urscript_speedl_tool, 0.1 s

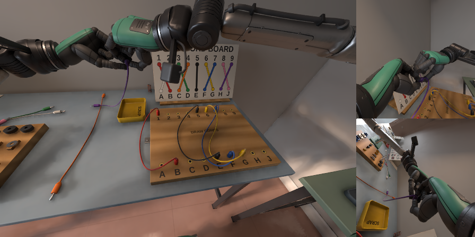R -130 118 333, -41 75 52, -88 -48 -1, 1, tips 18 34 106, 18 57 109, 7 44 66, -10 40 58, -21 40 53. L -136 114 331, 88 47 2, -34 66 -67, 1, tips 14 -36 124, 16 -59 126, 7 -45 63, -10 -43 56, -22 -41 51. Base. Camera 1165, 4 69 73, 100 -6 0

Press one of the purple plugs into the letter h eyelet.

speedl(in_tool([0.000, 0.000, 0.000, 0.00, 0.00, 0.00]), a=5) # right
rq_move(255) # right
set_thumb([0.000, 0.000, 0.000]) # right
set_index([0.000, 0.000, 0.000]) # right
set_middle([0.000, 0.000, -0.015]) # right
set_ring([0.000, 0.000, 0.000]) # right
set_little([0.000, 0.000, 0.000]) # right
speedl(in_tool([0.000, 0.000, 0.000, 0.00, 0.00, 0.00]), a=5) # left
rq_move(251) # left
set_thumb([0.000, 0.023, 0.000]) # left
set_index([0.000, -0.011, -0.010]) # left
set_middle([0.000, 0.000, 0.000]) # left
set_ring([0.000, 0.000, 0.000]) # left
set_little([0.000, 0.000, 0.000]) # left
set_base([0.000, 0.000, 0.00])
